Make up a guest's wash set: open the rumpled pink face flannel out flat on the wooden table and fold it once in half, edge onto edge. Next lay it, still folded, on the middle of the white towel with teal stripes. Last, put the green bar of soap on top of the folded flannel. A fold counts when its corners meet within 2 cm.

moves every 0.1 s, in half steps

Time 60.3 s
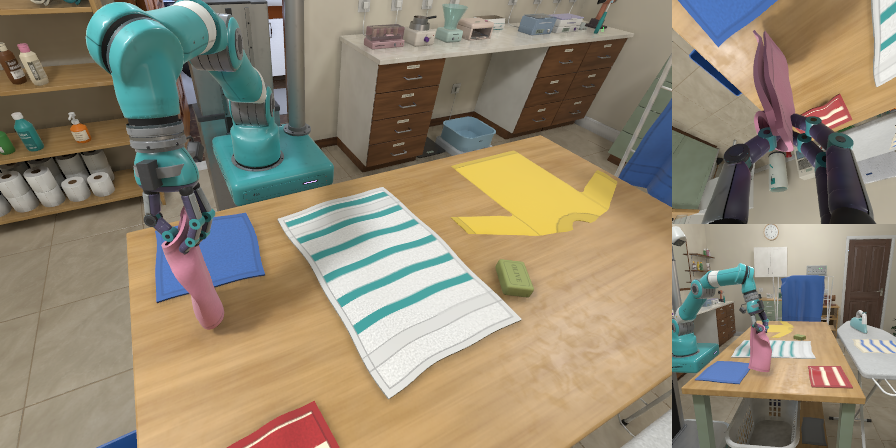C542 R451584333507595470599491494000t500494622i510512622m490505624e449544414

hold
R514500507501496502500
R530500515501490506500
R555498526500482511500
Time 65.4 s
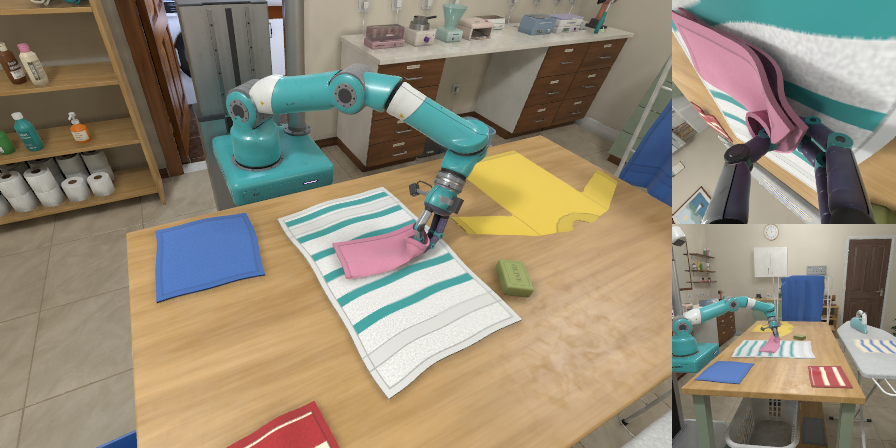C542 R550627378464578449574557536000t500495622i510511621m490505623e512570437

R500498500t500488499i500508501m500512499
Rt500483500i500510502m500516500
Rt500482500i500511502m500517500
Rt500490500i500506501m500510500
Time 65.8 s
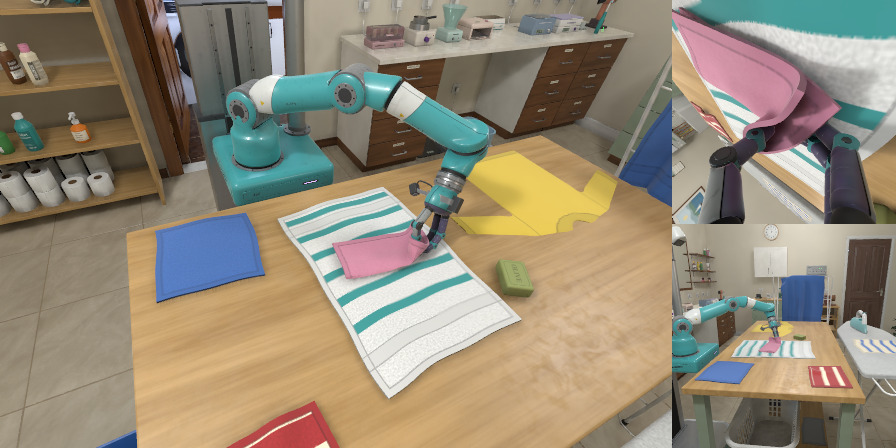C542 R550627378464578449574557536023t500481622i510519623m490518623e512570437

Rt500497500m500504500
hold
Ri500499500
R500498500t500504499i500496499m500497499
R503496501t500507498i500493498m500494499
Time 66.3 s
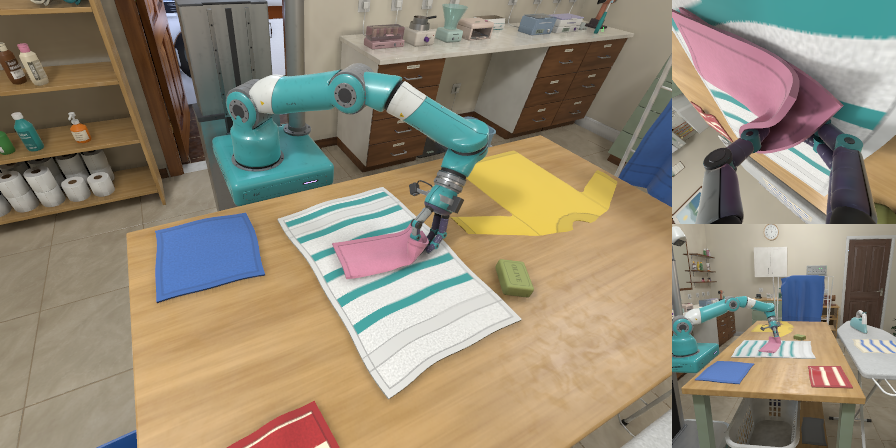C542 R550627378464578449574557536027t500479622i510520623m490521623e512570437

R503494501499498498500
R508494503498498496500t500503500i500497500m500497500
R514492507499498494500t500500501
R519488509501498491500
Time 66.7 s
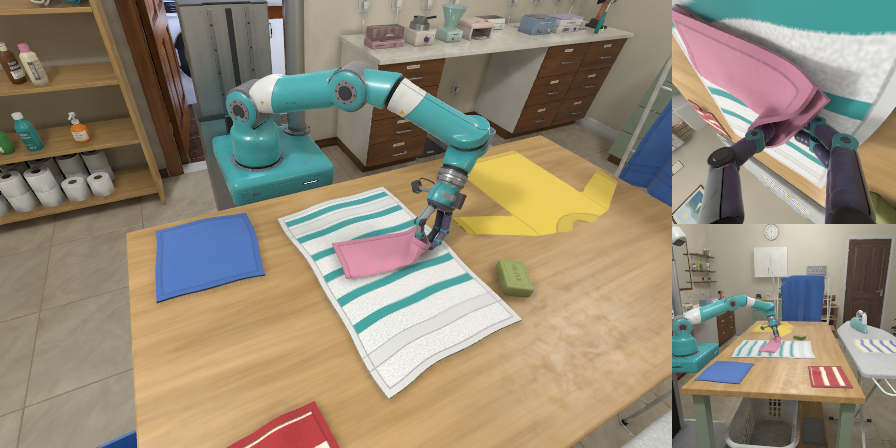C542 R552625379468579448575555537019t500483621i510516622m490517622e512569437

R520476511502496484500
R519464509503494477500
R517454508507494471500t500499500
R515448509507494466500t500495501i500505501m500505501
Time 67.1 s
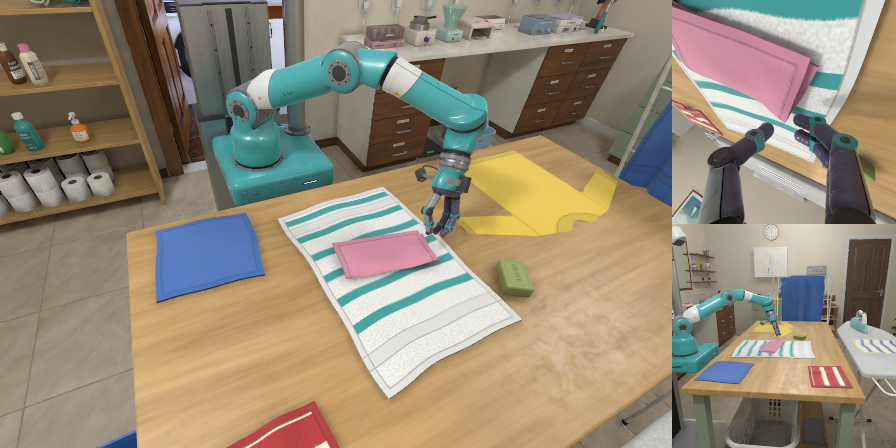C542 R556617381484585450582540541020t500482621i510516622m490517622e509560439

R515444509509494466500
R514444507509494466500
R513448505508494468500i500503500
R511458504506494473500
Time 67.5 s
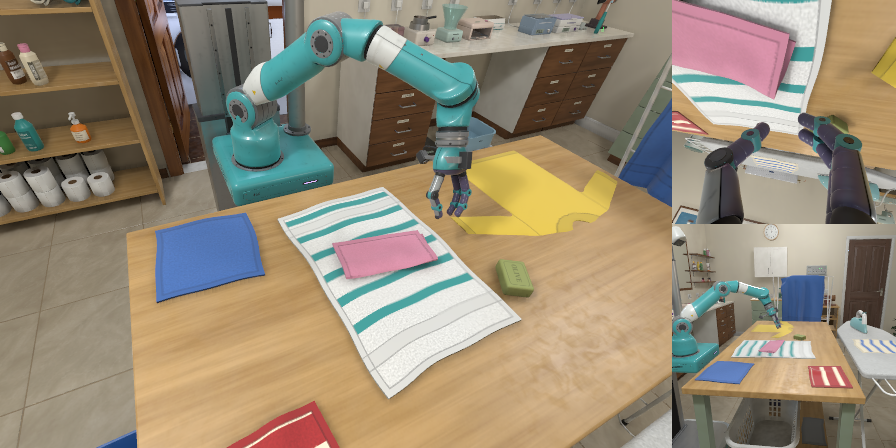C542 R560606383507588454587517546029t500478622i510521623m490521623e500547441

R509470505505496481500
R505484502504498489500
R502492499502498495500
R500498500
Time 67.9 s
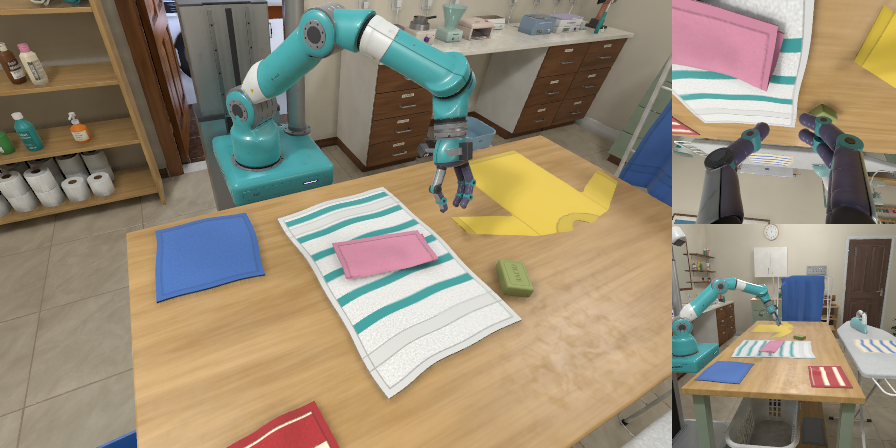C542 R561603383515589456587510548029t500478622i510522623m490521623e497543441

hold
hold
R501500497501504497500t500492500i500508500m500508500
R503502497503508492500t500483500i500516500m500517500
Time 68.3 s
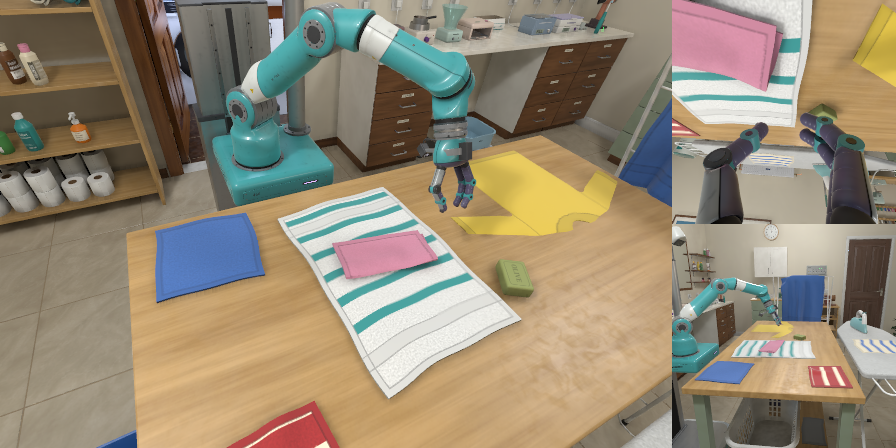C542 R561603383515589456588508547035t500475622i510525623m490525623e496543441

R506502493509516485500t500476500i500524500m500524500
R509502492512522477500t500473500i500526500m500527500
R510504489513530470500t500479500i500521500m500521500
R513504486516536462500i500514499m500514499
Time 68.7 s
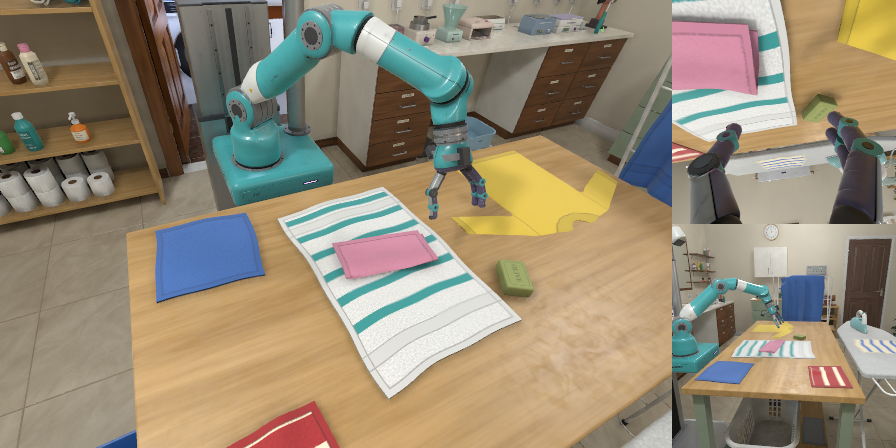C542 R563604381523589460595488530092t500446623i510552624m490553624e496543440

R517504484520542456500t500493499
R519504483523546453500
R519506483525548452500t500499500
R521506482527548451500
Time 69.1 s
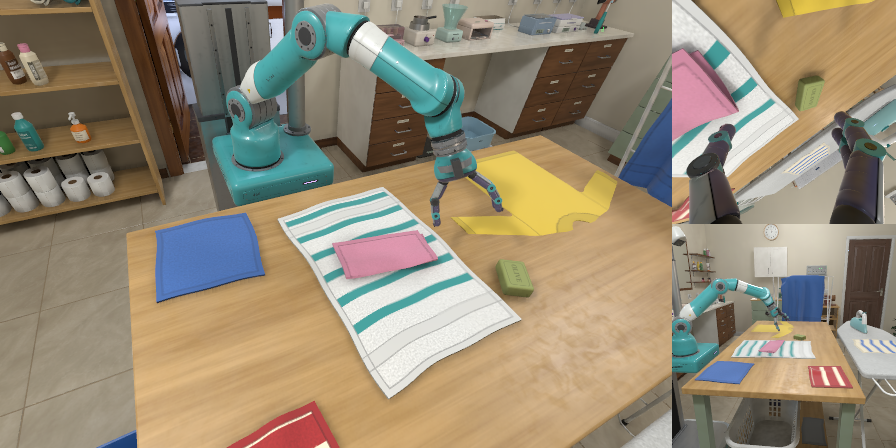C542 R568605378540584465589455493100t500442622i510557623m490557623e494543437

R521510482530550454500
R522510480531550456500
R522512480534550457500
R523512482536548458500
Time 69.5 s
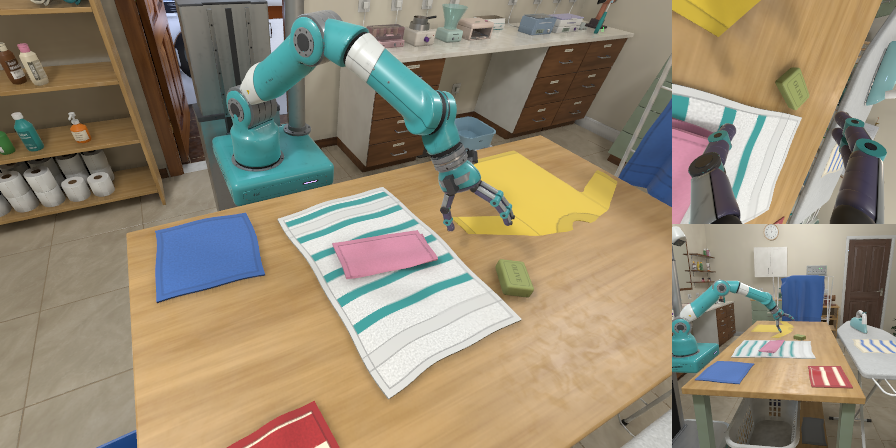C542 R573607374553578467560437451100t500442623i510557623m490557623e493545434

R523512482540546461500
R523514482541546463500
R523514482542546462500
R522514480545544463500
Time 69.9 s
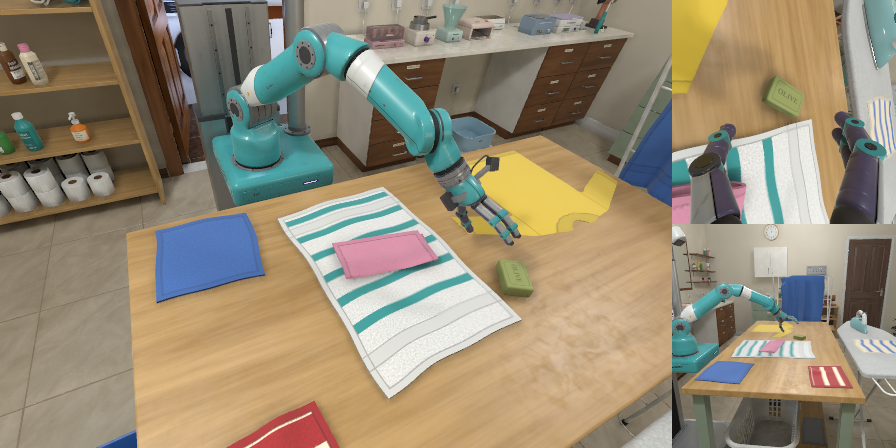C542 R578610370563571470521447418100t500442623i510557623m490557623e495549430

R524516479548542464500
R523518482548538464500
R521516482545534468500
R519514483542532471500
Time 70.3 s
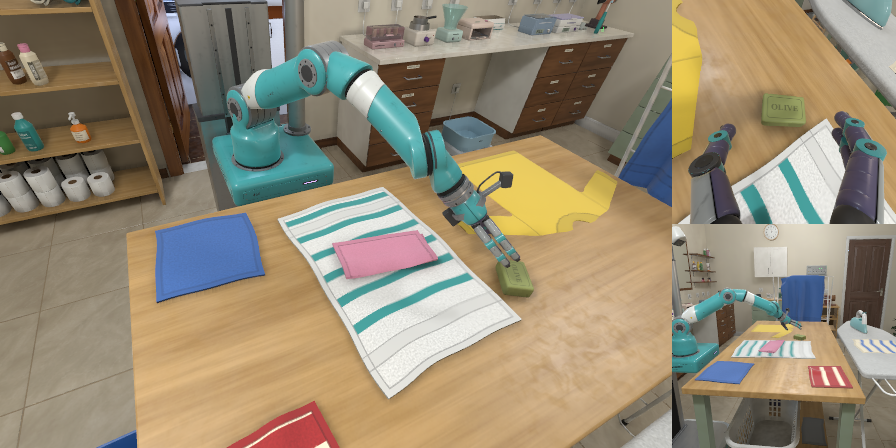C542 R582613366572565475486477404100t500442623i510557623m490557623e496556425

R516512487535526476500
R513510490527520482500
R508506494518514486500
R505504496511510491500
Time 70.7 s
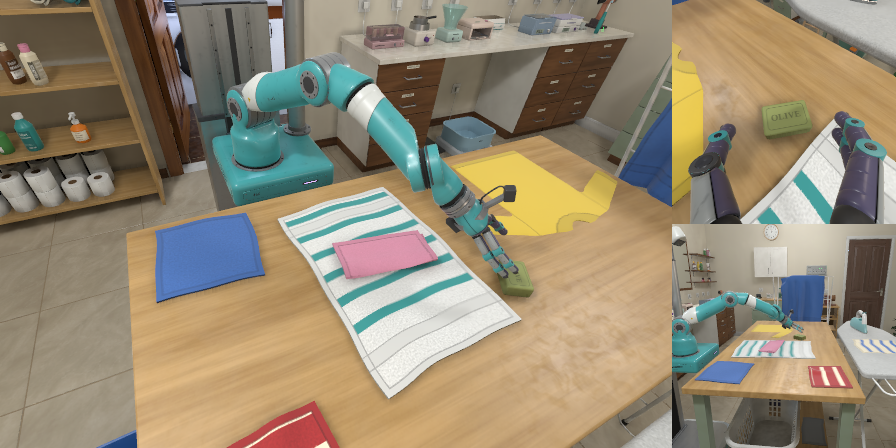C542 R585615364576560476471498404100t500442623i510557623m490557623e497560422

R503502497507504495500
hold
R500500500
hold
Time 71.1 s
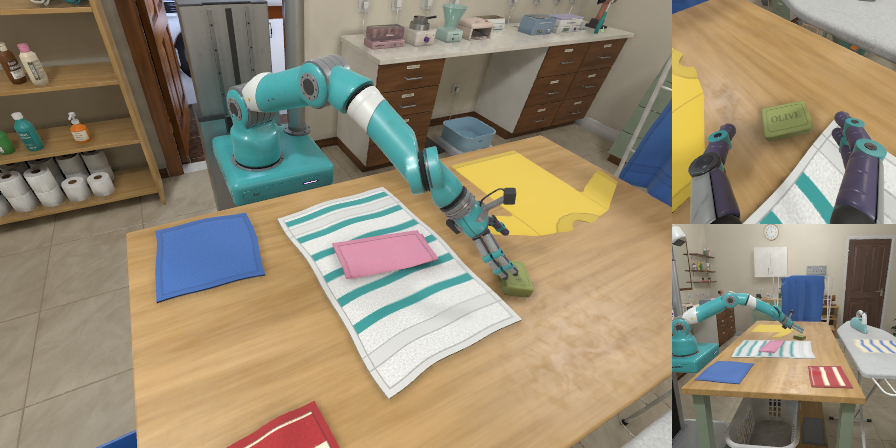C542 R585615364577559476470500404100t500442623i510557623m490557623e497561422

R500500500
R506508498
R513520494
R523532492500498500500
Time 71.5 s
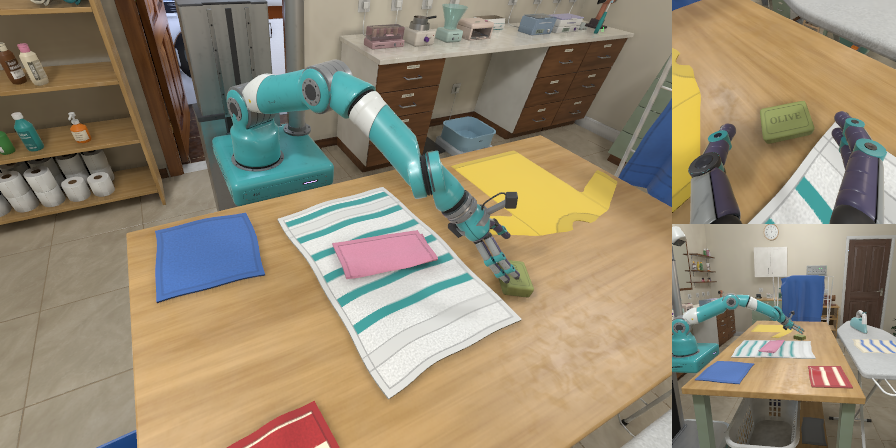C542 R587618363577559476471500404100t500442623i510557623m490557623e498563421

R528540490499498498500
R526540489
R518536492
R513530494
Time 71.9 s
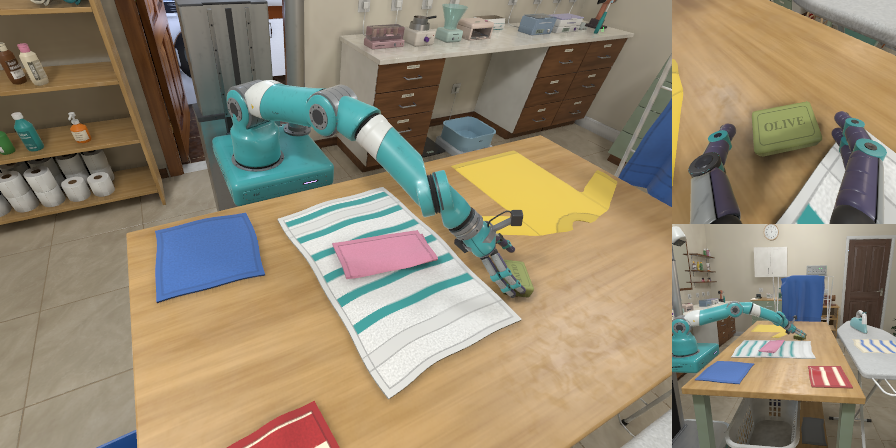C542 R592626362577559477471500404100t500442623i510557623m490557623e502575419

R507524497
R504518498
R502512499
R502508499
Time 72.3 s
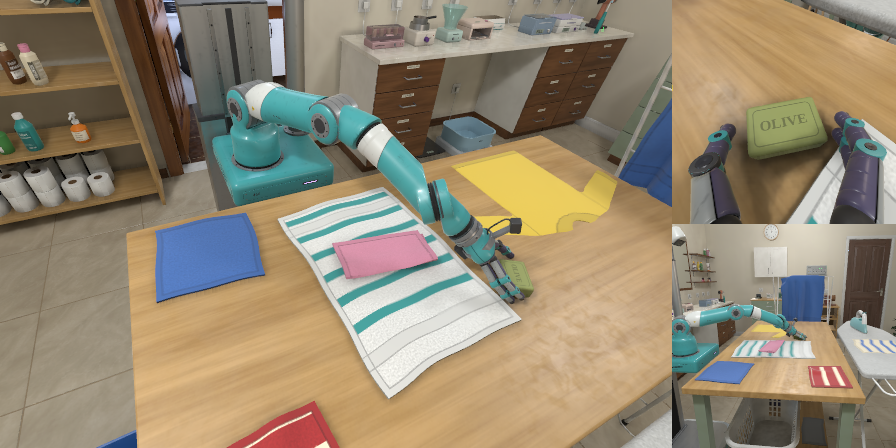C542 R592630361577559477471500404100t500442623i510557623m490557623e503579418

hold
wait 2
Rt500505499i500495500m500495500
R500498500500498500500
Ri500495500m500495500
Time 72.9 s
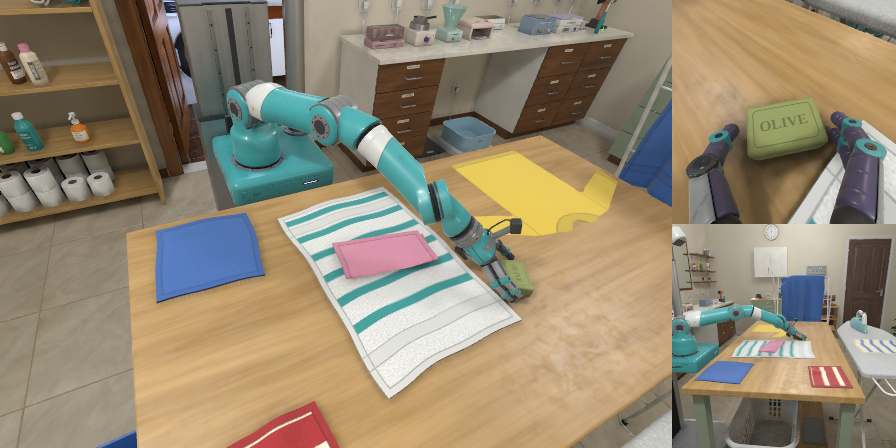C542 R593630361578559477472500404091t500447622i510552623m490552623e503579418

R500500500t500503500i500495500m500495500
Ri500495500m500495500
Rt500502500i500495500m500495500
Rt500503500i500495500m500495500
Rt500503500i500495500m500495500
Rt500504500i500495500m500495500
Rt500504500i500495500m500495500
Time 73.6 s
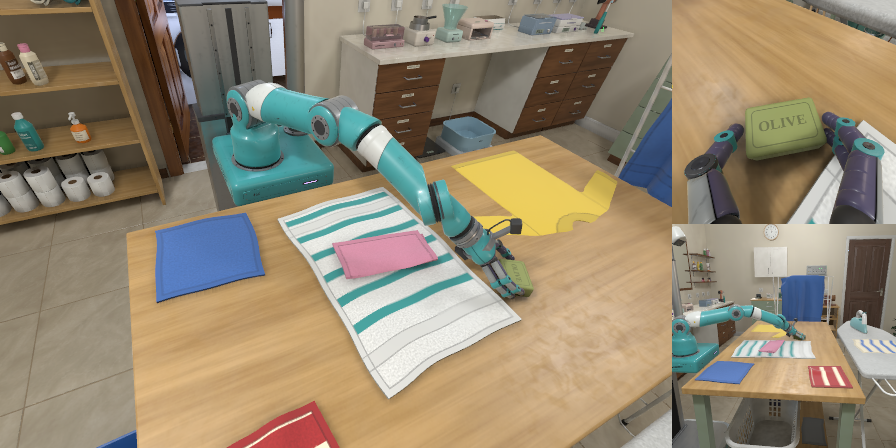C542 R593630361578559477472500404078t500452622i510544623m490544623e503580418

Rt500504500i500495500m500495500
Rt500504500i500495500m500495500
Rt500499500i500495500m500500501
Rt500506500m500495500
Rt500513500i500491500m500490500
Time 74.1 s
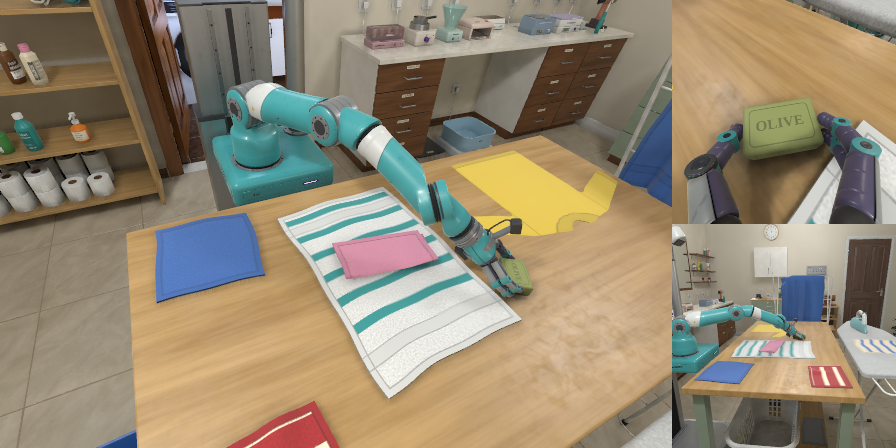C542 R593630361578559477472500404072t500454622i510539623m490541623e503580418

Rt500520500i500488500m500486500
Ri500487500m500487500
Rt500520499i500485499m500485499
R500498500
R498494501
R494484502500502500500
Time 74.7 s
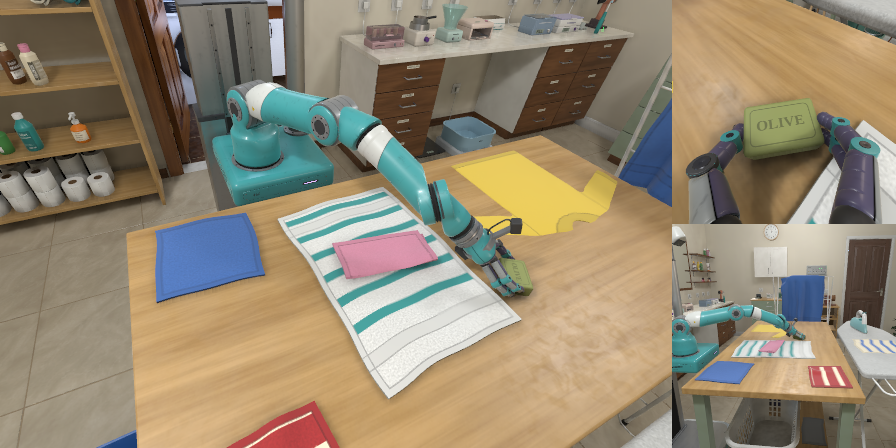C542 R593629361578559477472500404070t500455622i510539623m490541623e503579418

R486472504500506500500
R477464508500512500500
R466456512500518500500
R457454516500522500500
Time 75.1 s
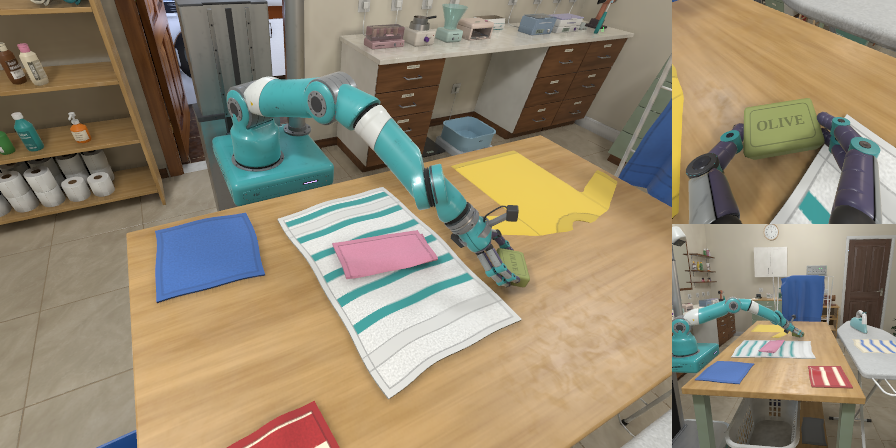C542 R588622363576558471464500407070t500455622i510539623m490541623e500566421

R453456518500524500500
R458466514501522502500
R472478510501516502500
R483488505501510502500
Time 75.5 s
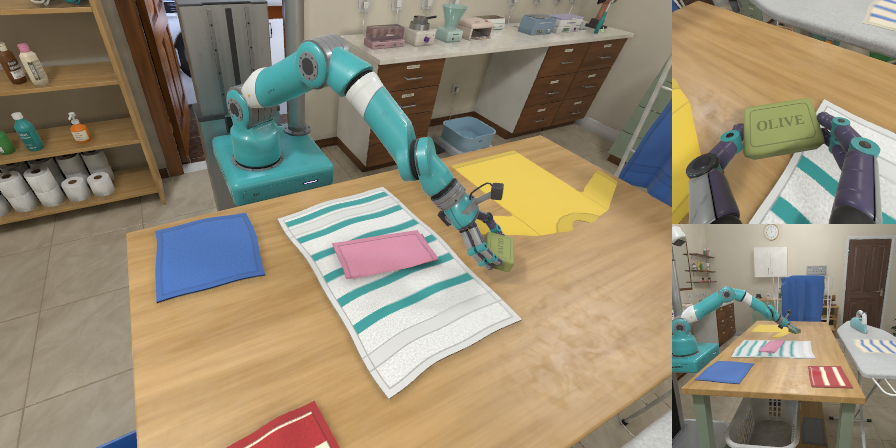C542 R580615365571559460451500413070t500455622i510539623m490541623e496553427

R493494503
hold
hold
R494500501500506500500
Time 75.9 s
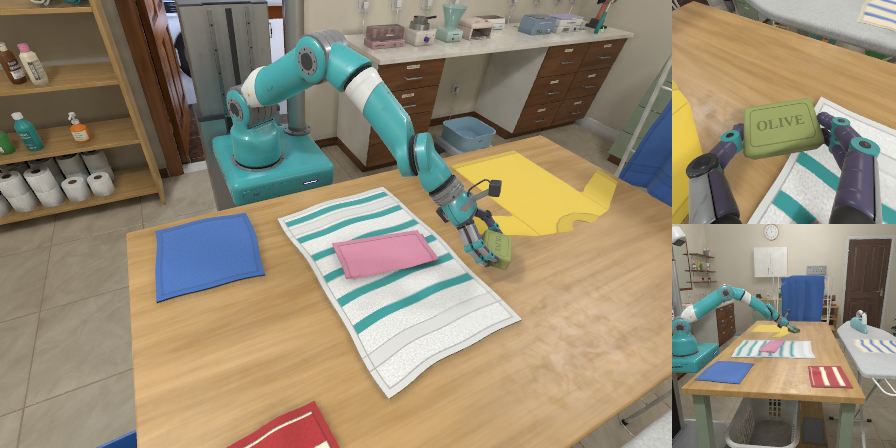C542 R579614366570559459449500414070t500455622i510539623m490541623e496552428

R486500504502512499500
R475502507506522499500
R465502509507530501500
R455502511507536501500
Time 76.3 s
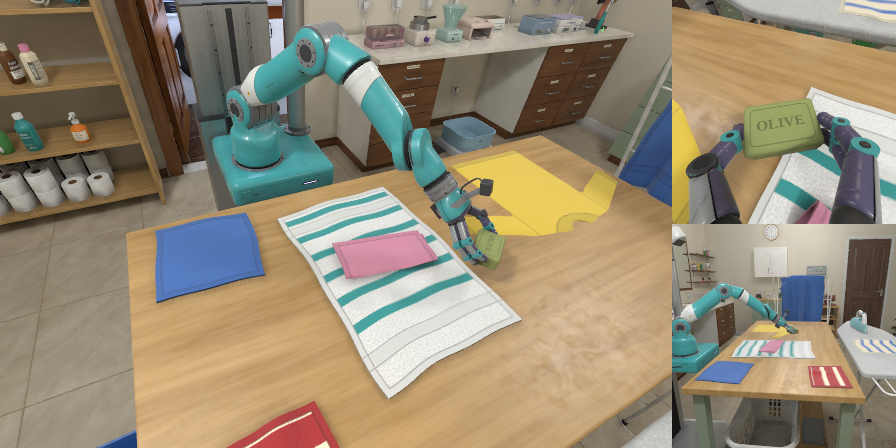C542 R574614366563560451437503422070t500455622i510539623m490541623e495548431

R448506516507540501500
R440508517505542502500
R434508518503542503500
R426506521501540502500
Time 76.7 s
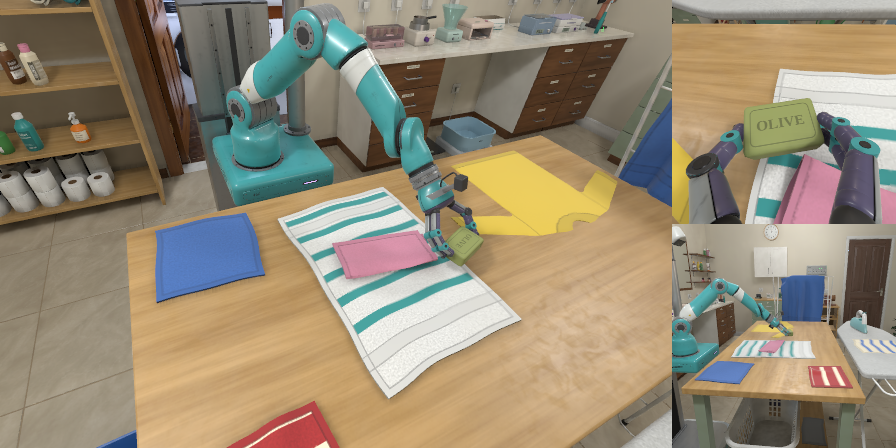C542 R562615369546563437418505444070t500455622i510539623m490541623e492542437

R423506523499540503500
R419506524497540503500
R415506526495540504500
R415508526495538504500
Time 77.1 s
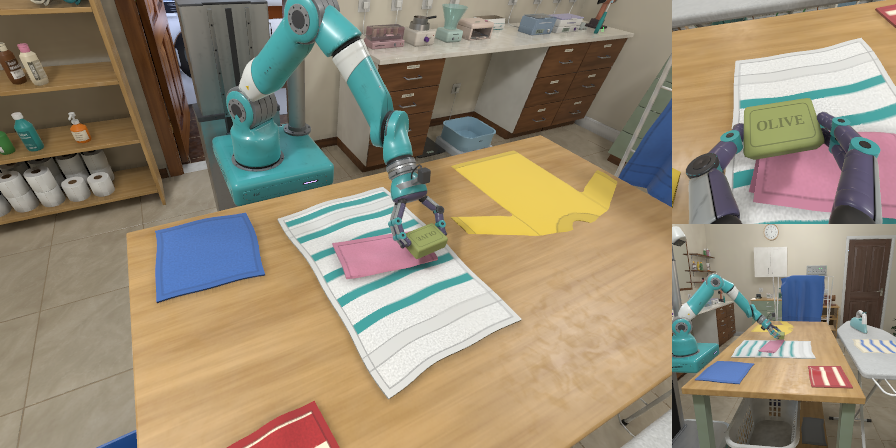C542 R545616374526562426405503468070t500455622i510539623m490541623e489537443

R422508525493534503500
R441506519493526503500
R460506513495518504500
R478504505
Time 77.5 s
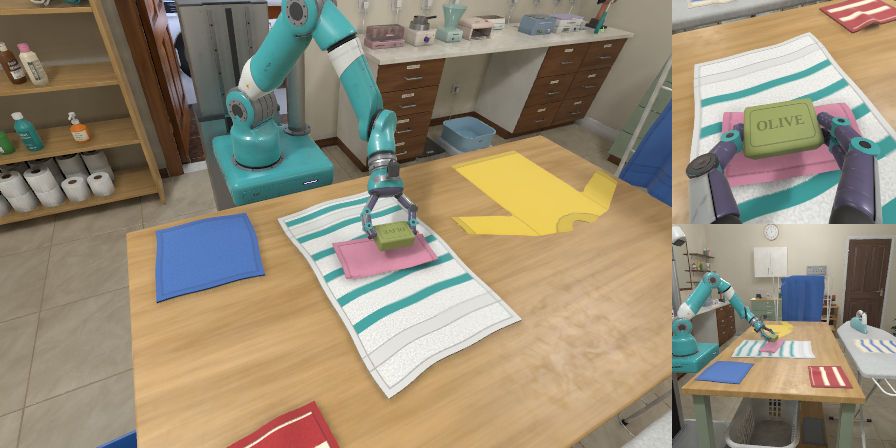C542 R532618378511559420401500487070t500455622i510539623m490541623e488535446

hold
R500500500500502500500
hold
hold
